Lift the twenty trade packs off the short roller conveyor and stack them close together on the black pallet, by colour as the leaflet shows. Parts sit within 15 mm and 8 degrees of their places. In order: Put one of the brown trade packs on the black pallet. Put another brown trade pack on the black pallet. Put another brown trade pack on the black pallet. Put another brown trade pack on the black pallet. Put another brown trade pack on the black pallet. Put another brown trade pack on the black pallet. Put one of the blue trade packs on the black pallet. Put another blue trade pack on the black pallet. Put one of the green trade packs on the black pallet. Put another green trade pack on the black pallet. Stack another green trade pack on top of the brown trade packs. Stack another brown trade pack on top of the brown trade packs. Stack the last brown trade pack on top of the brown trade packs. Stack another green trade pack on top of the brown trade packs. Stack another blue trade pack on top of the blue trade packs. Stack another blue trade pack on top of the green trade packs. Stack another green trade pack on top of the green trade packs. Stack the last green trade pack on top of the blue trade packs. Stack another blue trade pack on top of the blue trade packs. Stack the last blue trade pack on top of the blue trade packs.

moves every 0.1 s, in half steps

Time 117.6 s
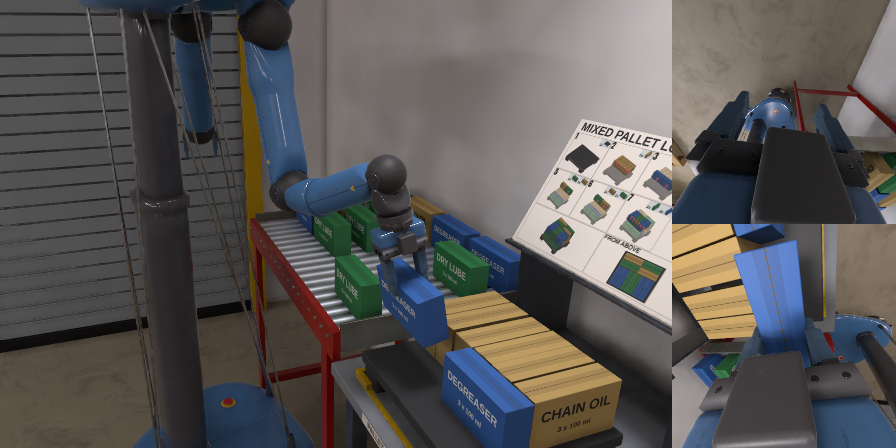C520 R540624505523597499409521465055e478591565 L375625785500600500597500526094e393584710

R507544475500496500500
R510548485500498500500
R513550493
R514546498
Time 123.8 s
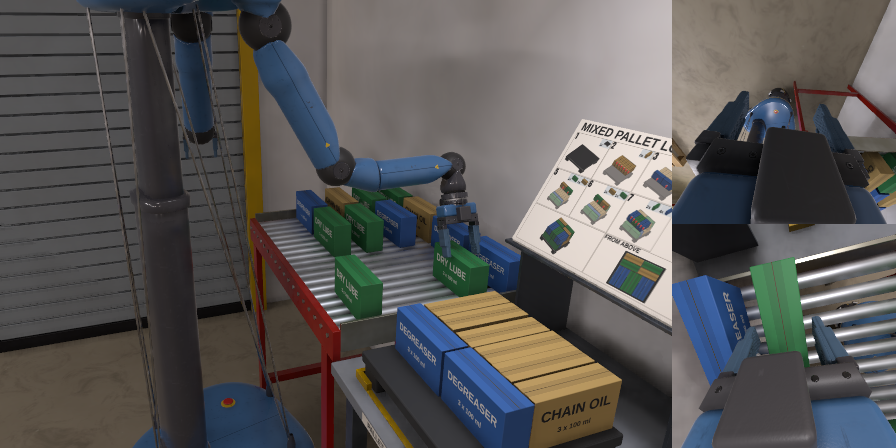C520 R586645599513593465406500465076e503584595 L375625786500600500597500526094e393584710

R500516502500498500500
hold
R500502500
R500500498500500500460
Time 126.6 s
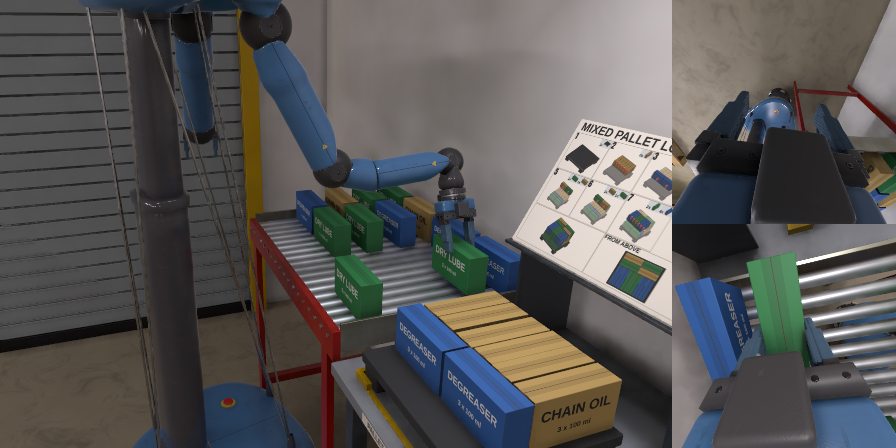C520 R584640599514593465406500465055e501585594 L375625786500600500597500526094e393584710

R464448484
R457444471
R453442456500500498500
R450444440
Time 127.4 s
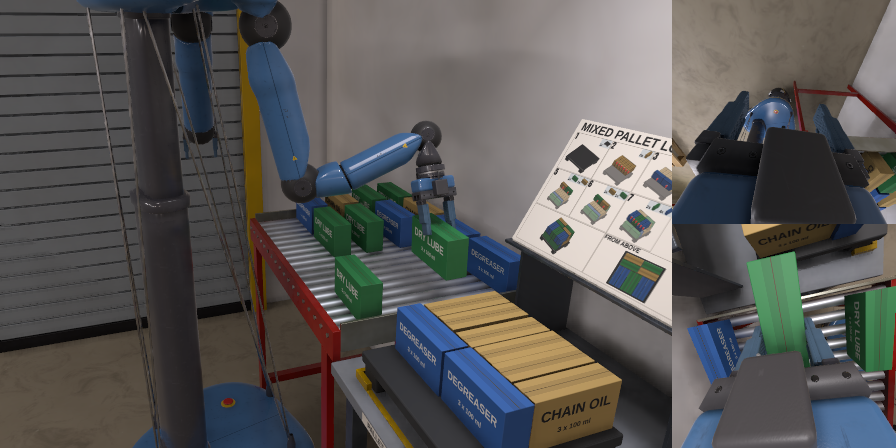C520 R565619573516593467406504466055e482592584 L375625786500600500597500526094e393584710

R462474409500500496500
R465480405
R467484404498500498500
R469484404500500498500
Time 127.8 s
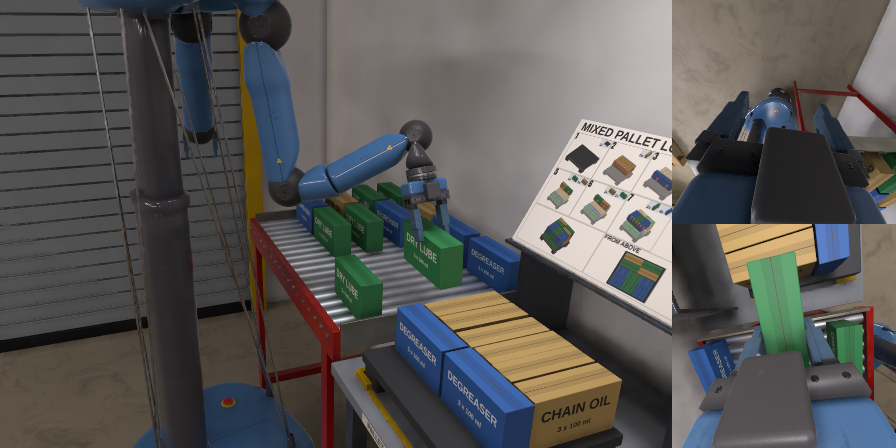C520 R557615553518593468406506465055e475593581 L375625786500600500597500526094e393584710

R471484404500500498500
R473486404
R470488406498500496500
R473490404
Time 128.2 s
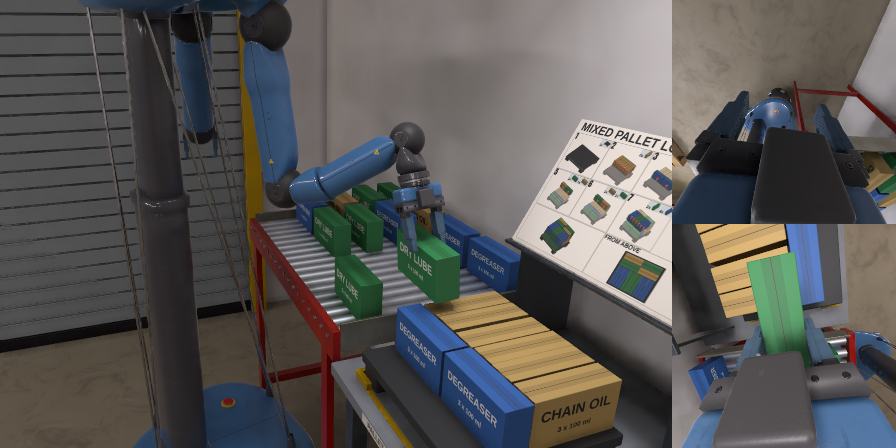C520 R551613532520593468407508465055e473593578 L375625786500600500597500526094e393584710

R473492404500500498500
R475492405500500498500
R477494403500500496500
R477496401500500496500
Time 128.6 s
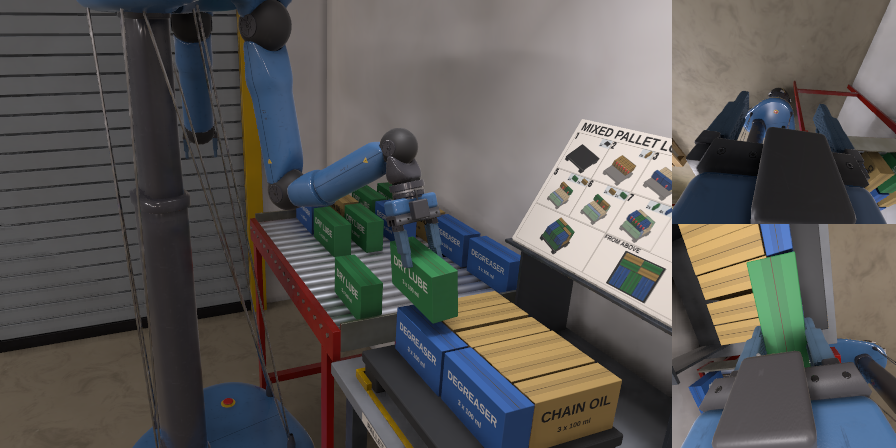C520 R546612510522593469407511465055e476592573 L375625786500600500597500526094e393584710

R477498401
R479502401500500496500
R481506401
R483510403500500496500
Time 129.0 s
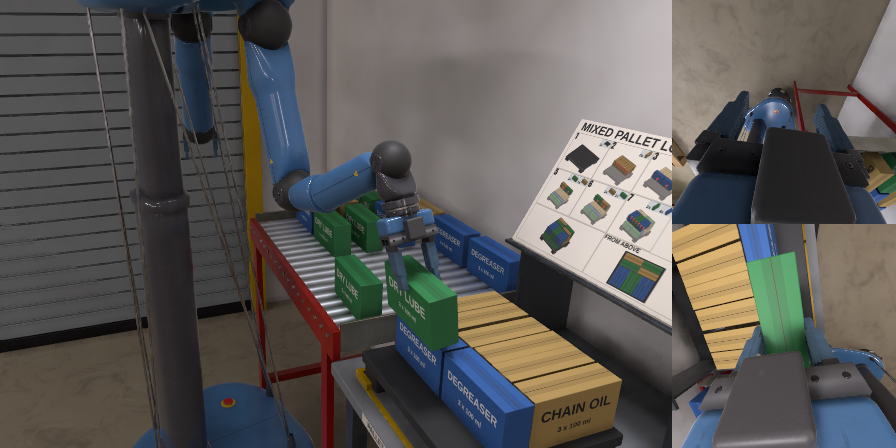C520 R542614488524592470407513465055e480590564 L375625785500600500597500526094e393584710

R489516404500500496500
R494526409500500496500
R501534418500500496500
R508538428500500496500
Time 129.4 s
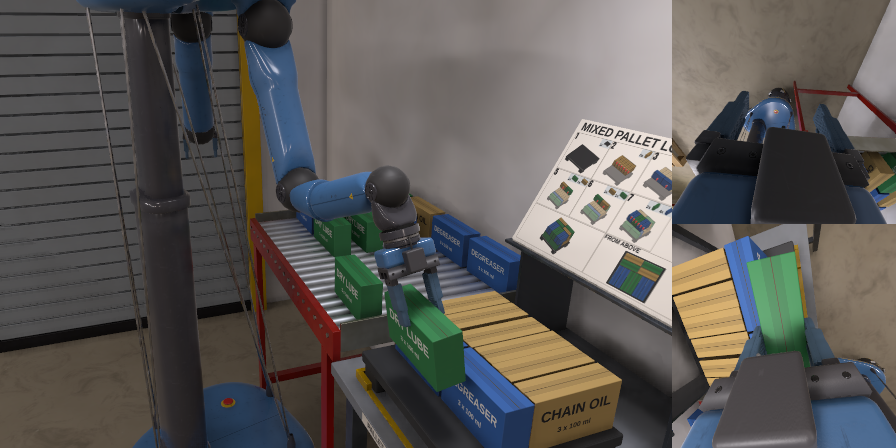C520 R541621468527592471408516465055e483586552 L375625785500600500597500526094e393584710

R513540437501500494500
R514540445
R514538451500500496500
R513534455500500496500
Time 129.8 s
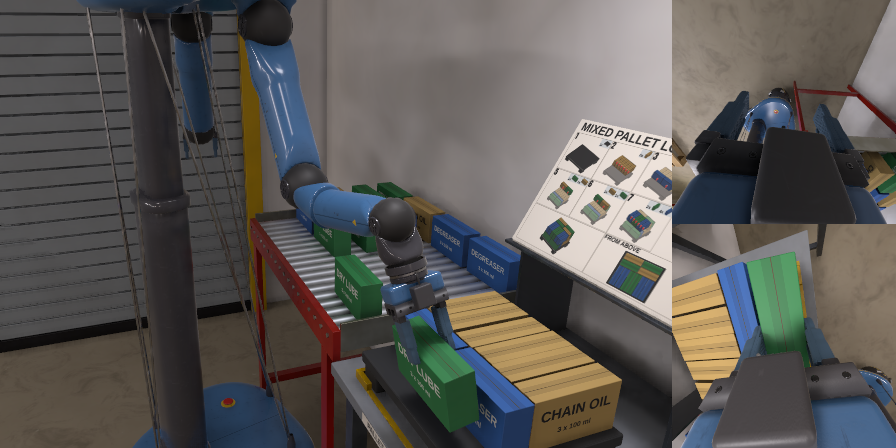C520 R544630456530591472409519465055e487582543 L375625785500600500597500526094e393584710

R512532461
R513530471500500498500
R514530483
R515528496500498498500
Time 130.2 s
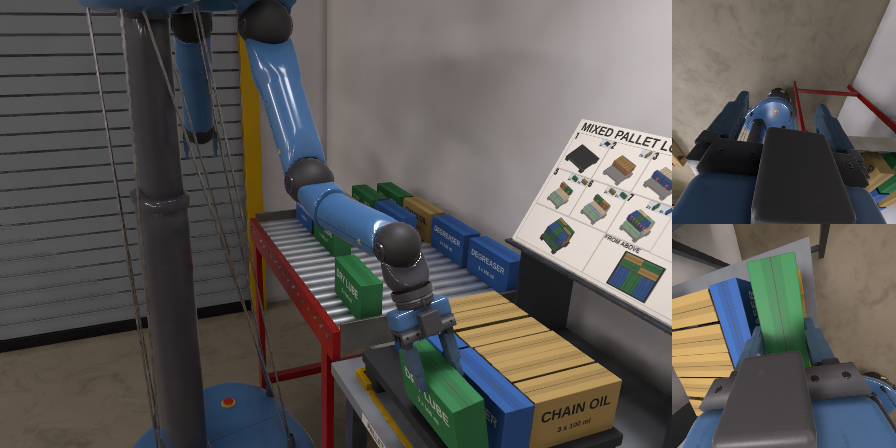C520 R547638450531591472409520464055e490577536 L375625785500600500597500526094e393584710

R514526504
R511522505
R507516505
R502512504
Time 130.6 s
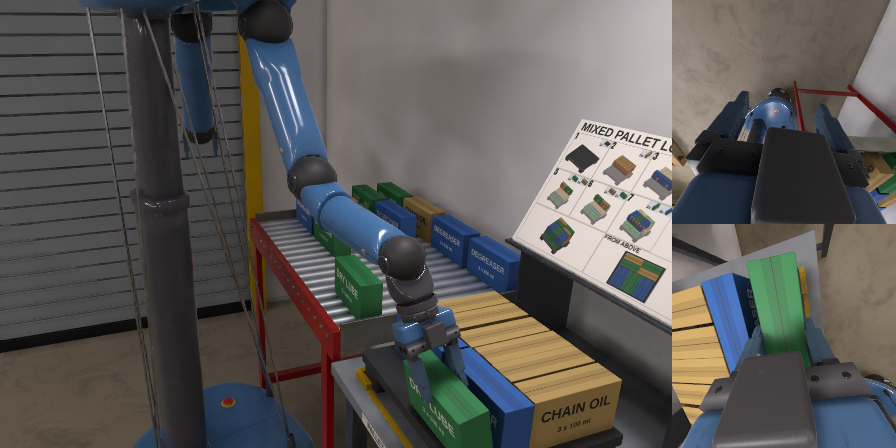C520 R549643451532591473409521464055e491576535 L375625785500600500597500526094e393584710

R500508502
R500502502
hold
hold
hold
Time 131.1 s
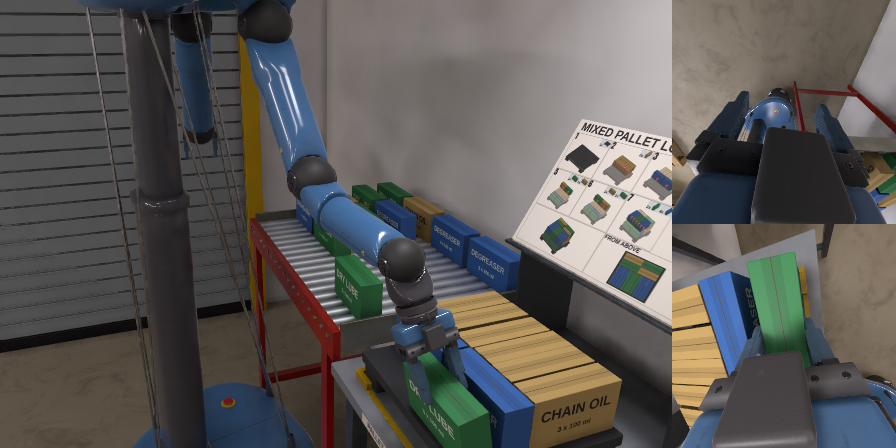C520 R549644451532591472409521464055e491576535 L375625786500600500597500526094e393584710

R500502500500500500514
R500502500500500500506
hold
hold
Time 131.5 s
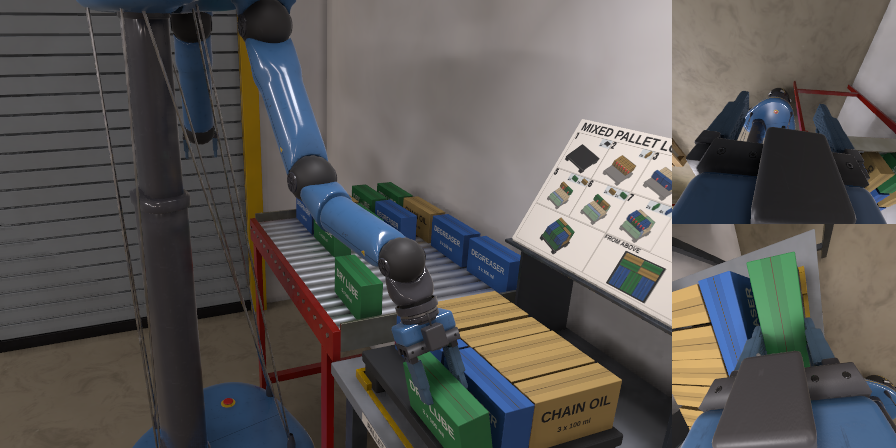C520 R549644451532591472409521464060e491576535 L375625786500600500597500526094e393584710

hold
hold
hold
R498496500
R498490500
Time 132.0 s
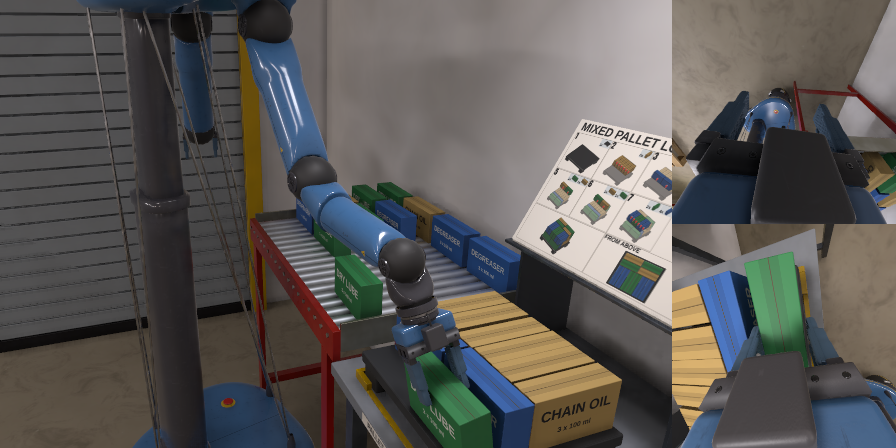C520 R549644451532591472409521464061e491576535 L375625786500600500597500526094e393584710

R500484500
R500480500
R500476500
R500472500
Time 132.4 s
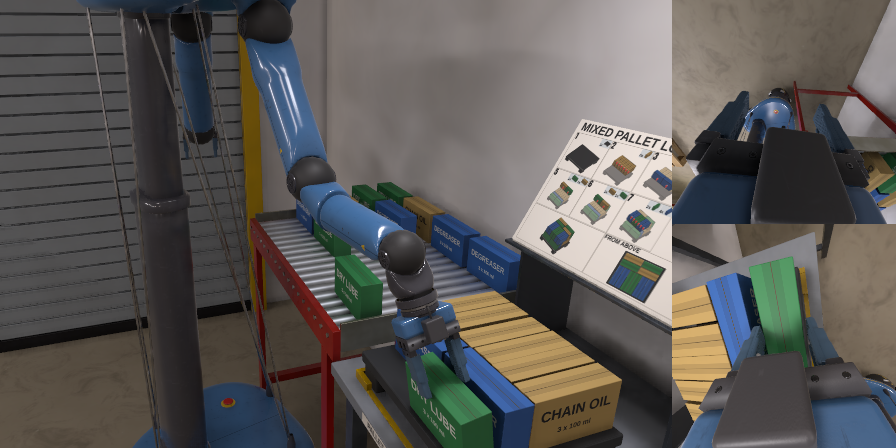C520 R549640451532591472409521464061e491577536 L375625786500600500597500526094e393584710

R500468500
R500468500
R500470500
R500476500
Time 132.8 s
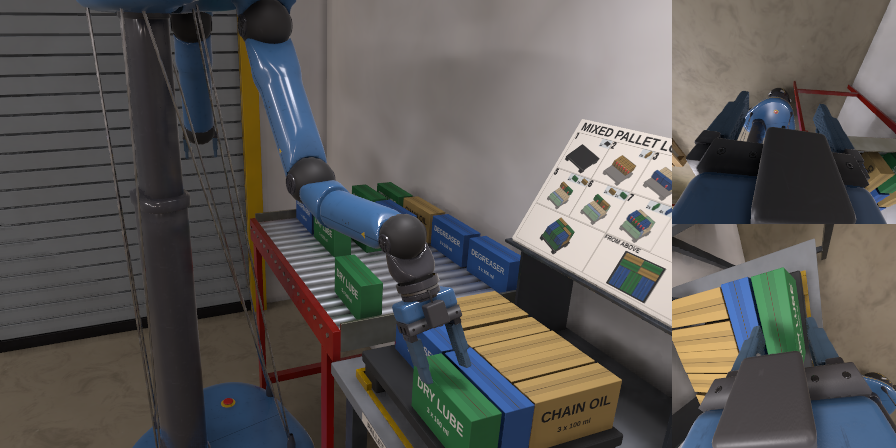C520 R549633451532591472409521464061e490577537 L375625786500600500597500526094e393584710

R500486500
hold
hold
hold
hold
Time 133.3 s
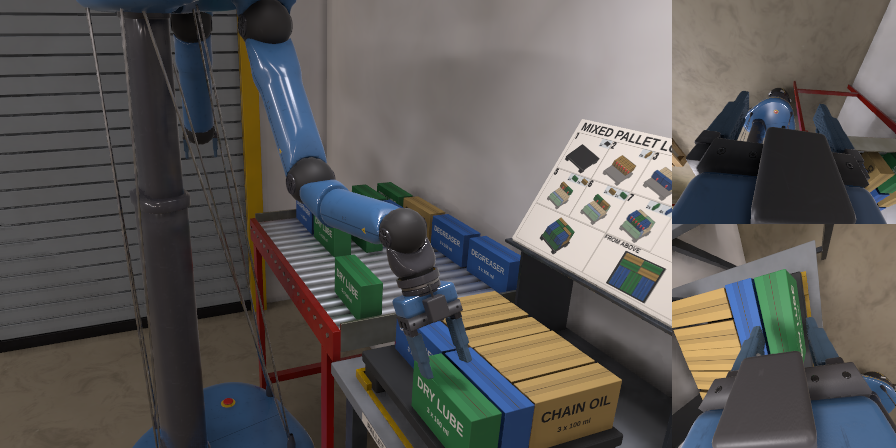C520 R549631451532591472409521464061e490577537 L375625786500600500597500526094e393584710

R501498512502502500515
R501496526
R503496545502502502500
R505496559502504502500
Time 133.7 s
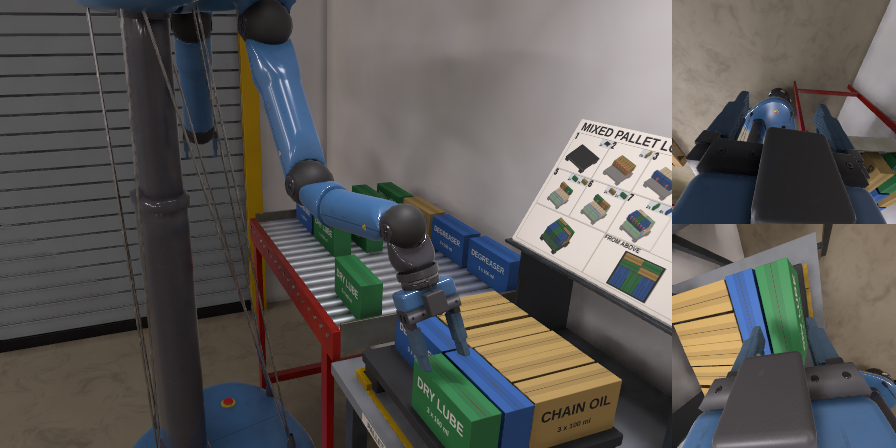C520 R549630457531591473409521465061e489580541 L375625785500600500597500526094e393584710

R506498575504506502500
R506498587506506505500
R507496595506506505500
R505496597506506505500
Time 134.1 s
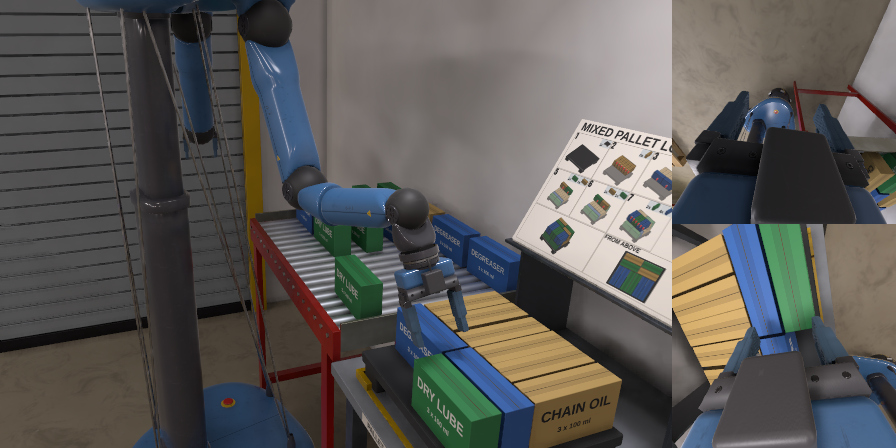C520 R551630476527593474406519470076e486586553 L375625786500600500597500526094e393584710

R505498599507506505500
R505498599508506503500
R507498601506506503500
R507498601506506505500
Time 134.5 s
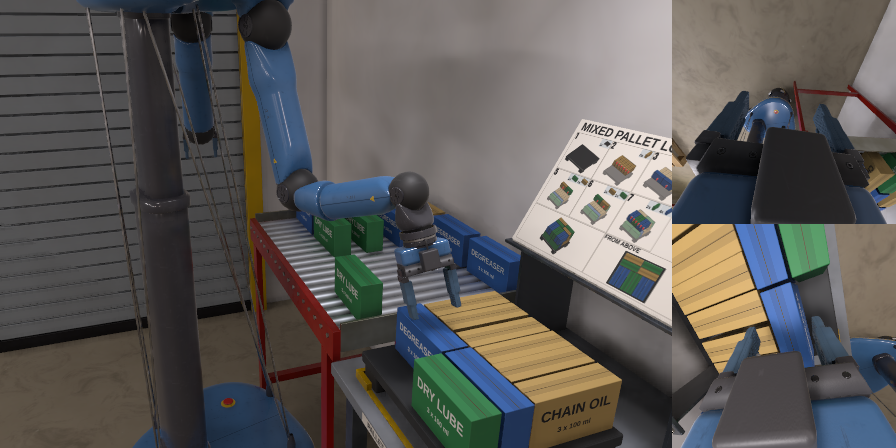C520 R551629498523594477405518476076e481590565 L375625786500600500597500526094e393584710

R505498601507504505500
R503500601508504503500
R503500601506504503500
R501500601506504505500
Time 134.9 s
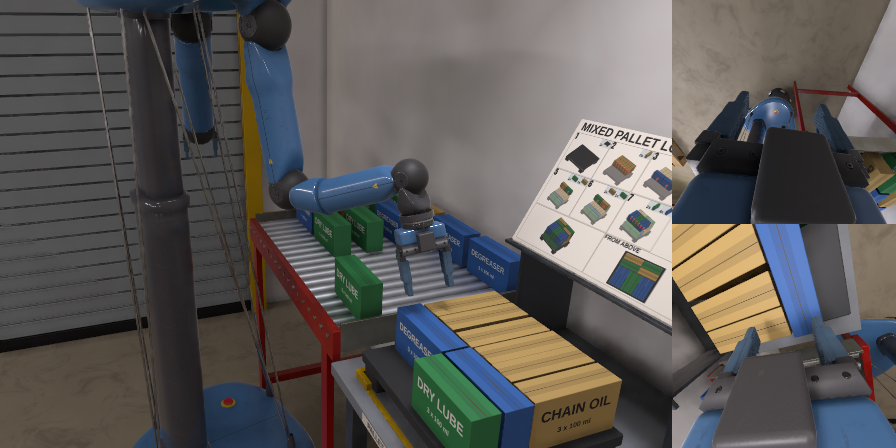C520 R552629520520596480403516480076e475592574 L375625786500600500597500526094e393584710

R500500603507504505500
R501500601508502503500
R499500600506502503500
R496502602506502503500
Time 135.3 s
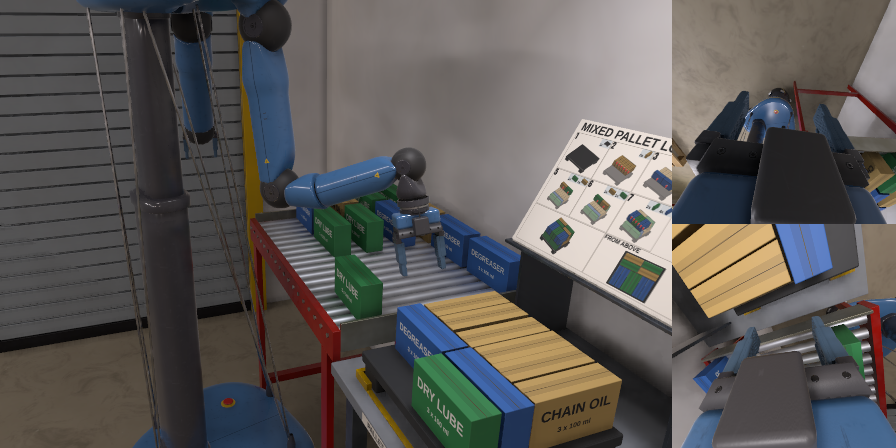C520 R551628543516597483402514483076e470593580 L375625786500600500597500526094e393584710

R496504602506502503500
R498504602506502503500
R496504602506500505500
R494502602508500503500
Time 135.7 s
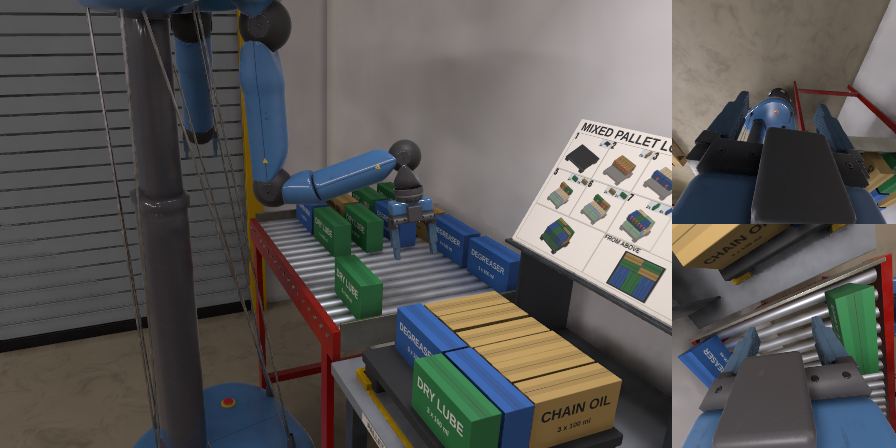C520 R550629565514598486402511485076e465593582 L375625786500600500597500526094e393584710

R494504602508500503500
R492504602506498505500
R490504602506498505500
R490506602506498503500
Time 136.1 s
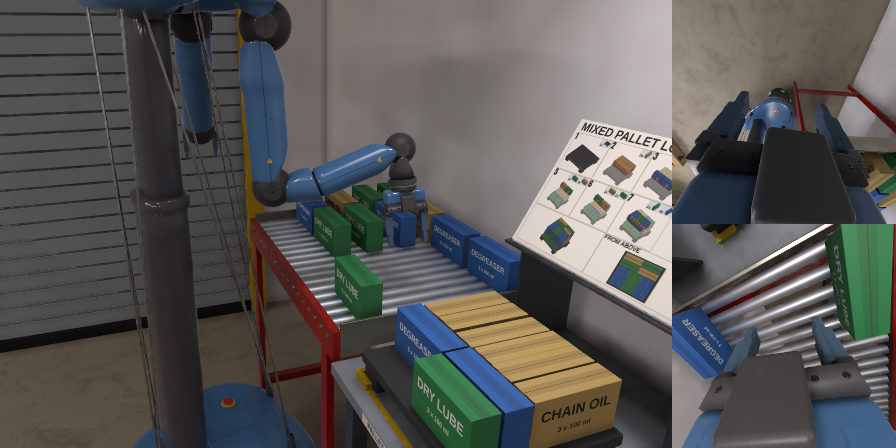C520 R548630588511599489402509485076e465593582 L375625786500600500597500526094e393584710

R488508601506496503500
R486508603506496503500
R484508603504494504500
R482508601504494504500
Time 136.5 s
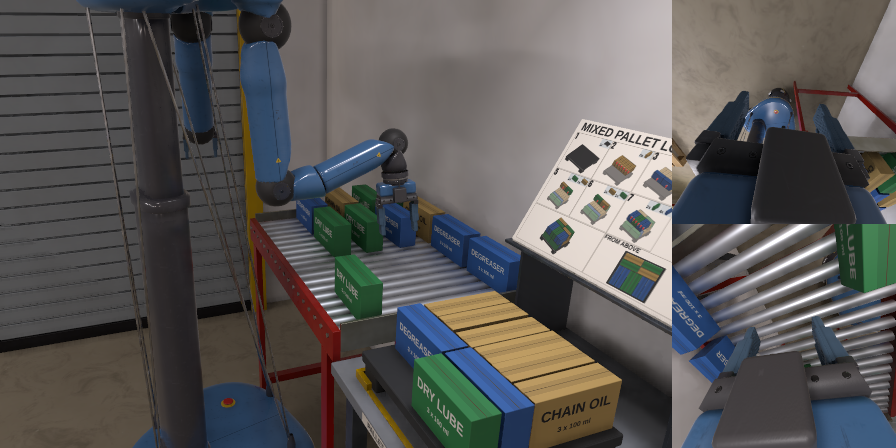C520 R544631610509599491402508482076e468593584 L375625786500600500597500526094e393584710

R478510600504494504500
R476510600504492502500
R477512598504490502500
R477510598504492504500
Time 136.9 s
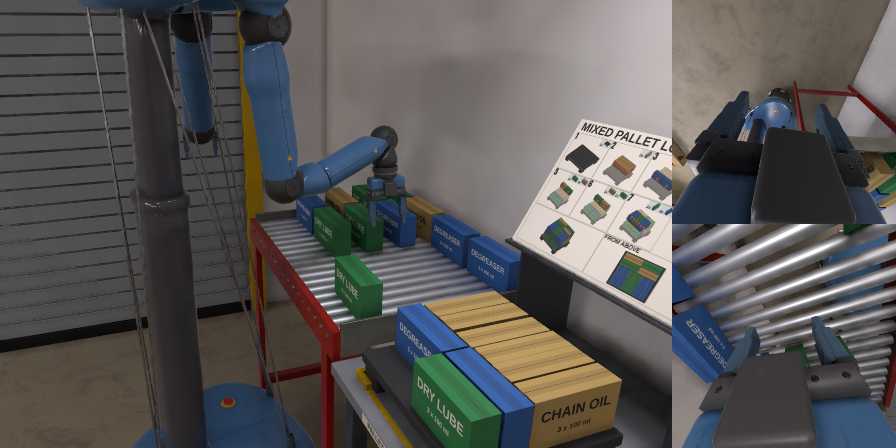C520 R538634631508599493403506477076e472593588 L375625786500600500597500526094e393584710

R476510600504492504500
R476510600504492504500
R474510600504492504500
R474510600504490504500
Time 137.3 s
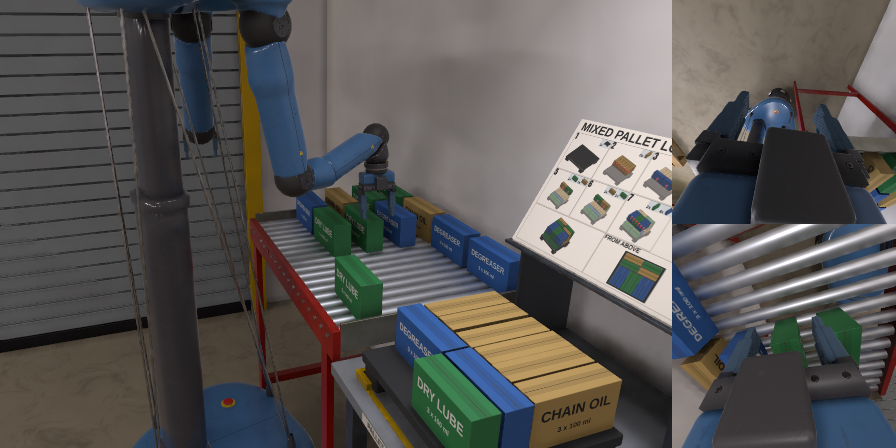C520 R533636653505600495404503471076e478591597 L375625786500600500597500526094e393584710

R477510594504490504500
R478510590502492502500
R479508580502494502500
R482506568504494502500
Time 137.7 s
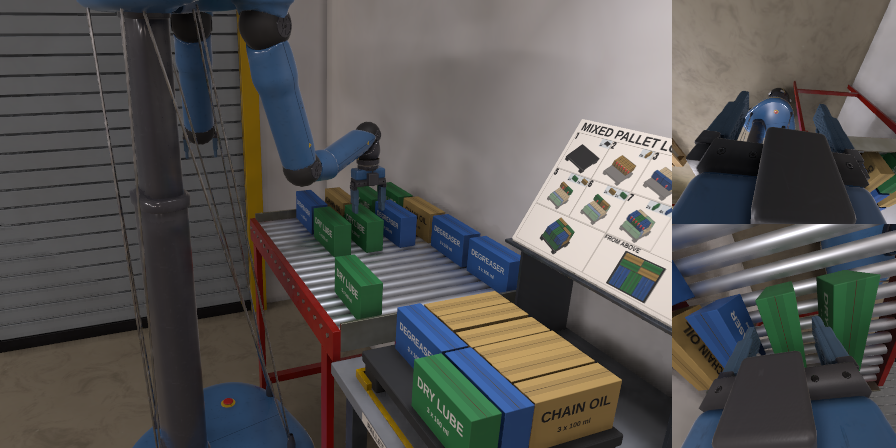C520 R528638671503600495406502466076e482588609 L375625786500600500597500526094e393584710

R486506555502496502500
R489506541502496502500
R495516524
R499530508
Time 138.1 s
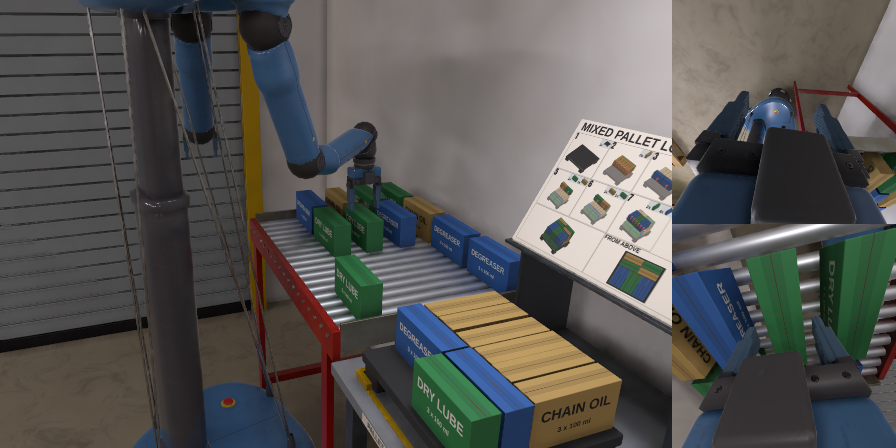C520 R525641682502600496407500463076e483585615 L375625786500600500597500526094e393584710

R500534500
R500530498
R500524498
R500516500
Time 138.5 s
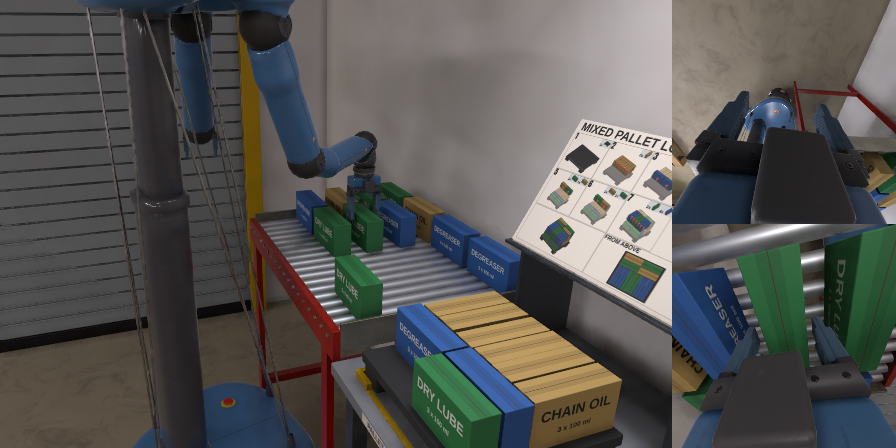C520 R525648682502600497407500463076e483585615 L375625786500600500597500526094e393584710

R500508500
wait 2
R500500500500500500460
R498500500500500500460
R500498500500500500460
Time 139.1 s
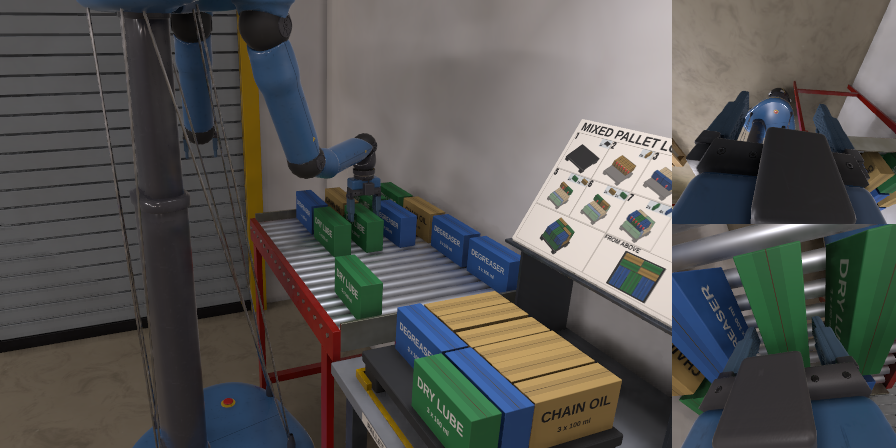C520 R525649682502600497407500463076e484585615 L375625786500600500597500526094e393584710

hold
hold
R498500500500500500460
R500500500500500500490
R500500500500500500490
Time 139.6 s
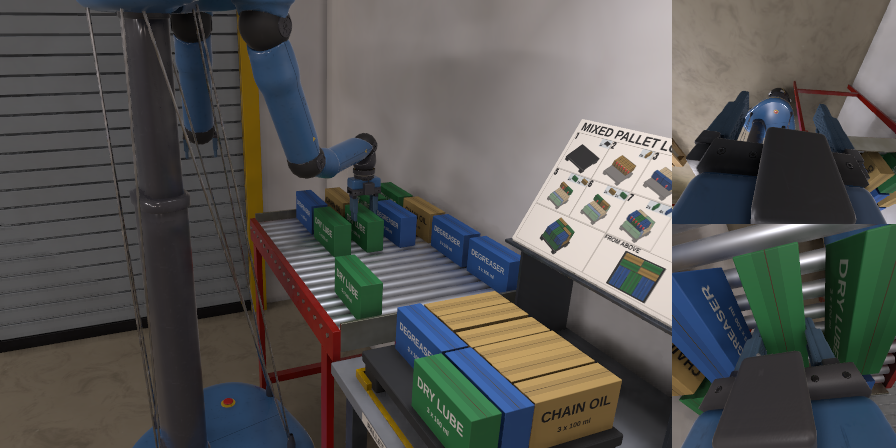C520 R525649682501600497407500463055e484585615 L375625786500600500597500526094e393584710

R500500500500500500490
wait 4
R500492500
R500482498500500498500
R503470490501498494500
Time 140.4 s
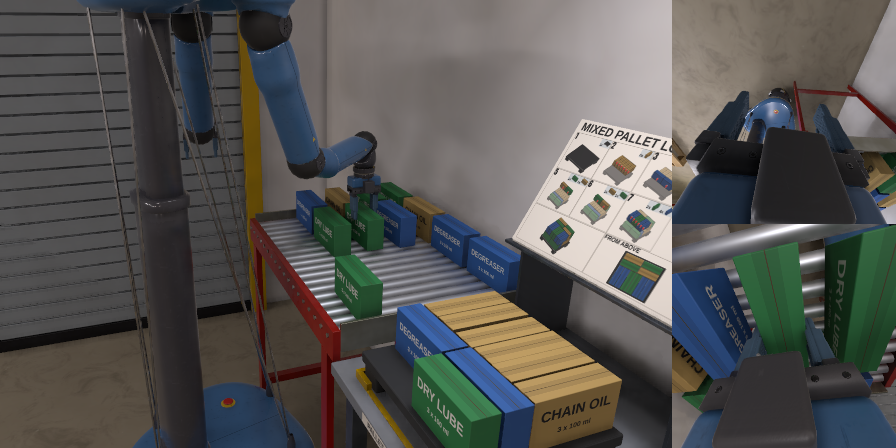C520 R525646681502600497407501463055e483585615 L375625786500600500597500526094e393584710

R506464481499496490500
R512460467500496486500
R517460456500496484500
R523464436500500486500
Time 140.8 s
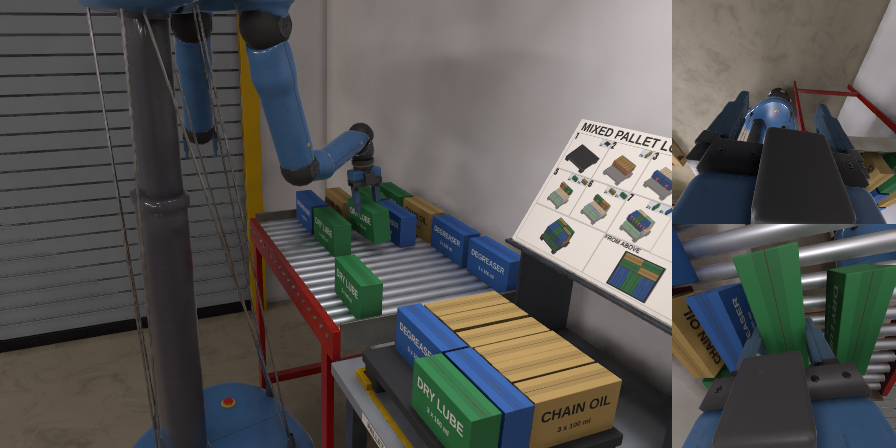C520 R528638673513599497409511460055e480588608 L375625786500600500597500526094e393584710

R531466423499506490500
R534468413499512494500
R537470410496514496500
R535472407496514496500
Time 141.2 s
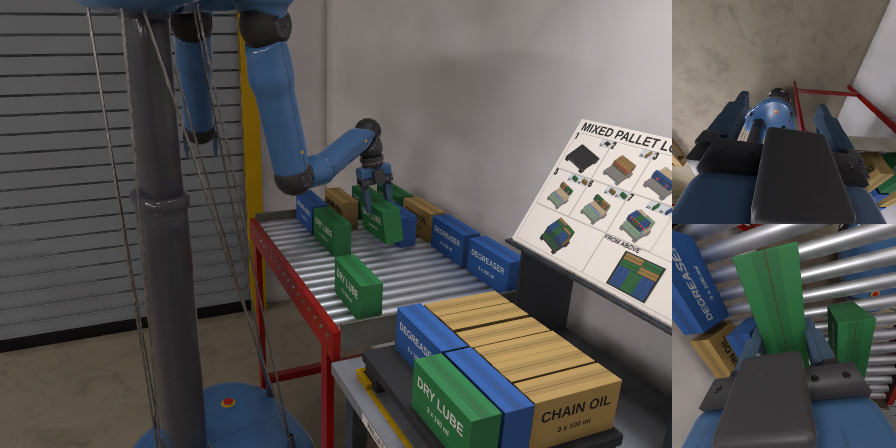C520 R536632654517598495407515468055e477591598 L375625786500600500597500526094e393584710

R533472407498514496500
R531472407498512498500
R531472405496512498500
R529472403496512498500
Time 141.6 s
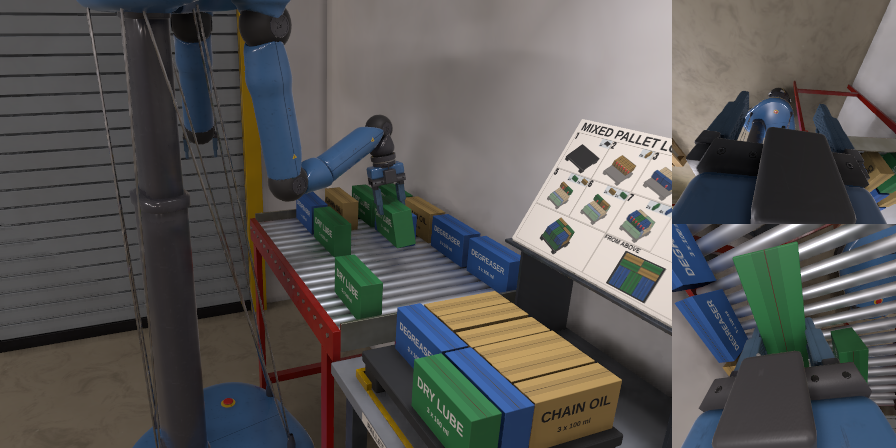C520 R543626633519598492404516476055e474593590 L375625786500600500597500526094e393584710

R525474402498510498500
R521476402498510498500
R519476402498510498500
R517478401498508498500
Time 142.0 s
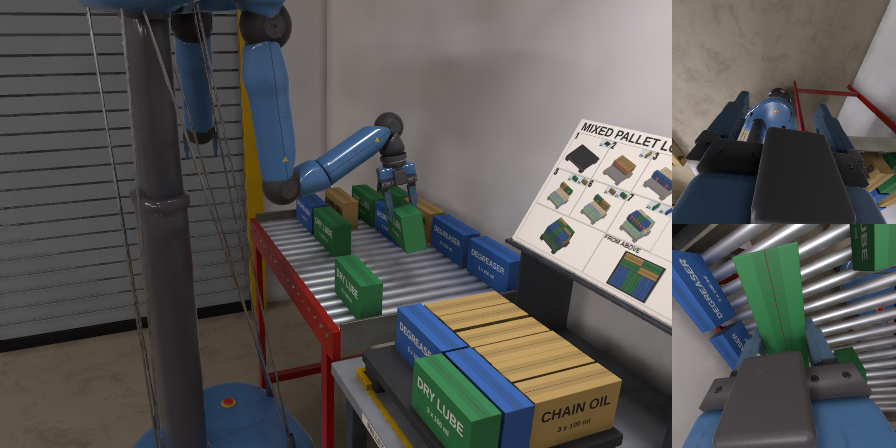C520 R548621614519598490403517483055e470593585 L375625786500600500597500526094e393584710

R515478401498506498500
R510480398500506498500
R506482396500504498500
R504486398498502498500
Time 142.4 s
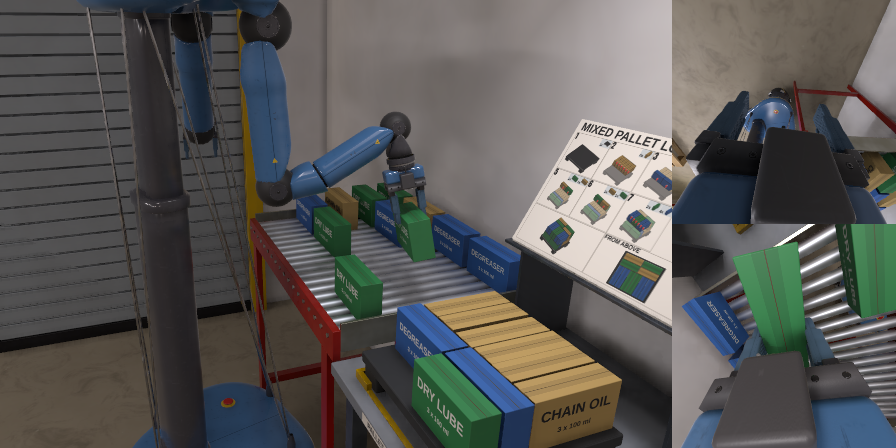C520 R550617589520597490403519486055e467593582 L375625786500600500597500526094e393584710

R499488399498502498500
R493488399500500498500
R490490398
R485494400500496498500
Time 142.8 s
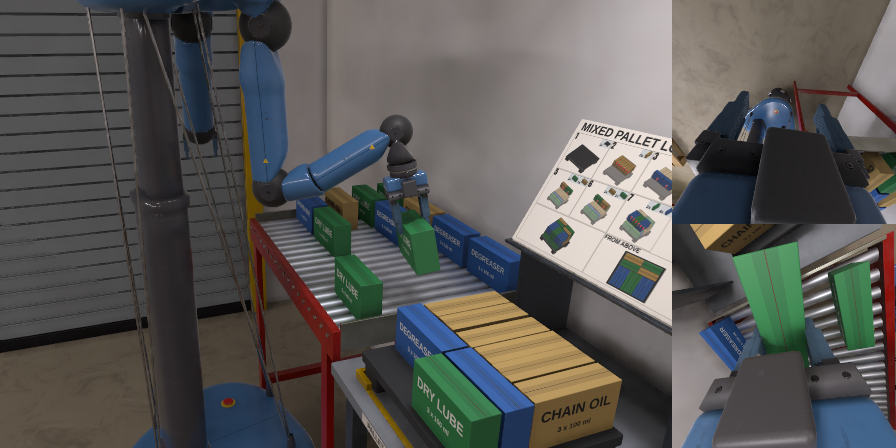C520 R549615567521597491403520486055e465593582 L375625786500600500597500526094e393584710

R481496399502494500500
R477496401502494500500
R473498402502492500500
R467500404502490500500
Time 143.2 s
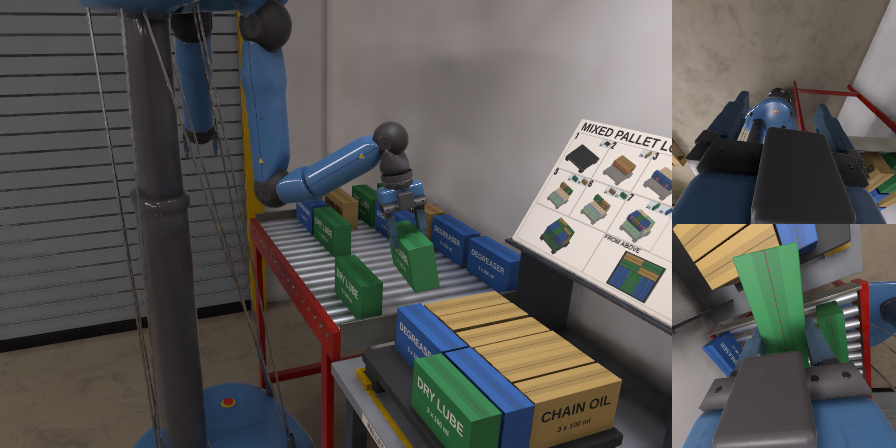C520 R543615545522598495404520481055e466593581 L375625786500600500597500526094e393584710

R465500405502490500500
R465500405502490500500
R465502405502490500500
R467506406502490500500
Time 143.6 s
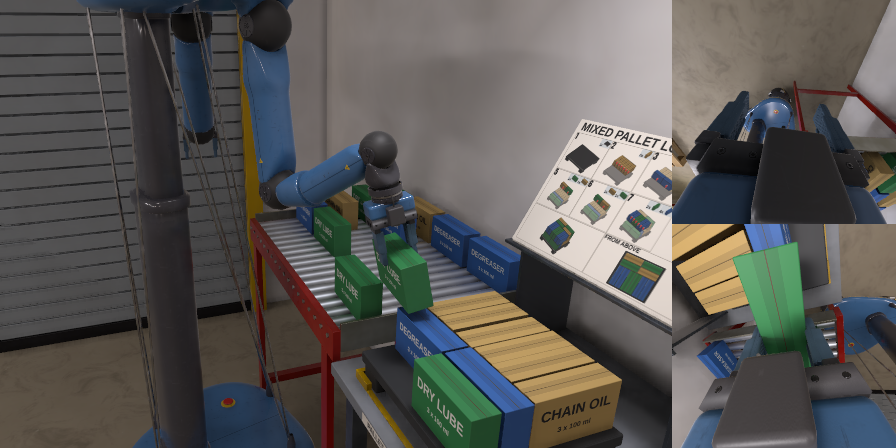C520 R535616524522598499406521474055e470593576 L375625786500600500597500526094e393584710

R468510406502490500500
R470512410502490500500
R471516416502490500500
R476522427502492500500
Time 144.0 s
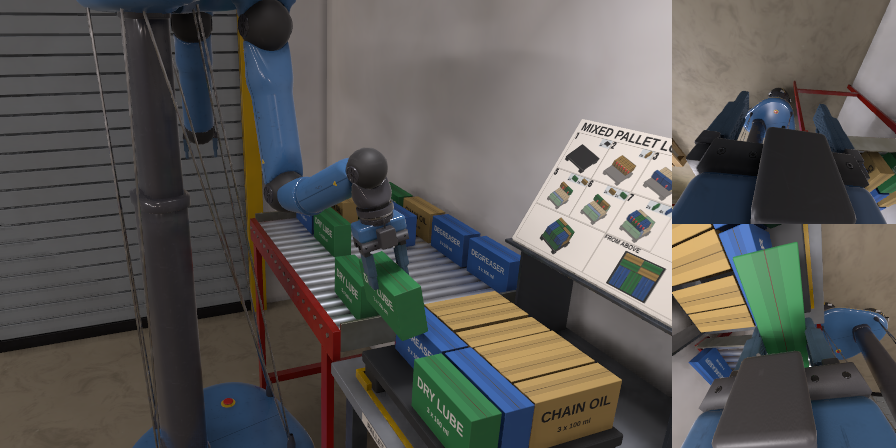C520 R529620505521598503408521467055e475592567 L375625785500600500597500526094e393584710

R481526437502494500500
R489532456500496500500
R497538473500496500500
R503546488
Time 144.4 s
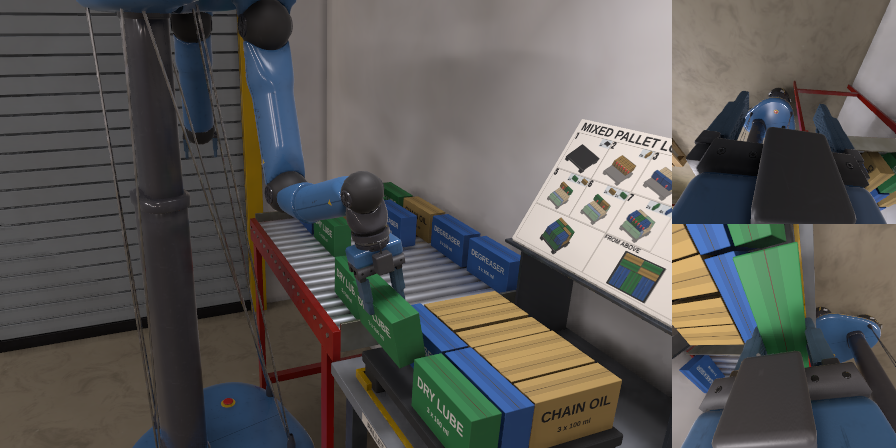C520 R527629497521598505409521464055e476590561 L375625785500600500597500526094e393584710

R507550495
R508548497
R508544497
R512536497
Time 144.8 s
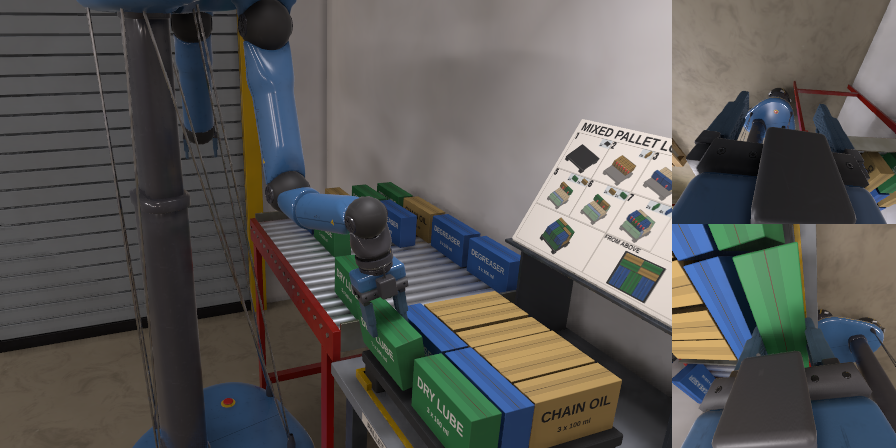C520 R529640496521598505409521464055e476590561 L375625786500600500597500526094e393584710

R515528496
R512522497
R508518499
R504512498
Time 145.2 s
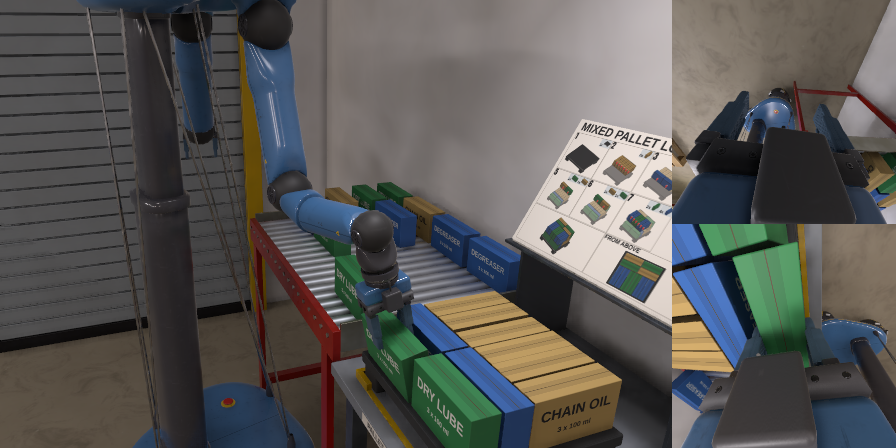C520 R532645495521598504409521464055e477590561 L375625785500600500597500526094e393584710

R500506500
hold
hold
R500504500
hold
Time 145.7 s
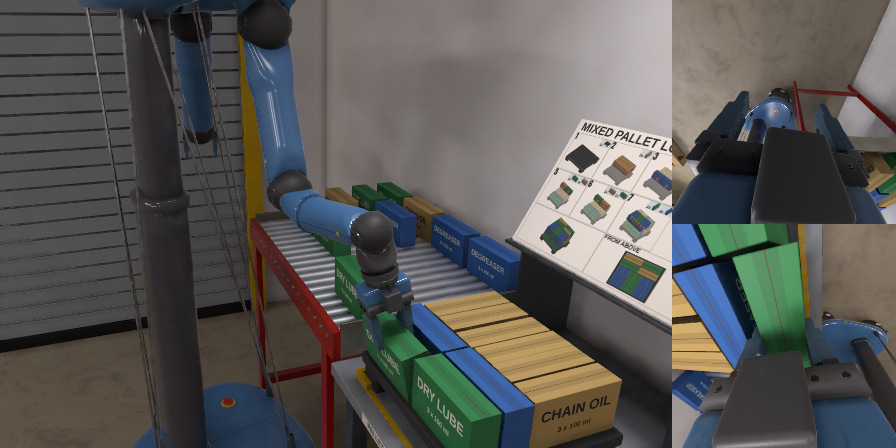C520 R532645495521598504409521464055e478590560 L375625786500600500597500526094e393584710

R500506500500500500515
R500506500500500500506
hold
hold
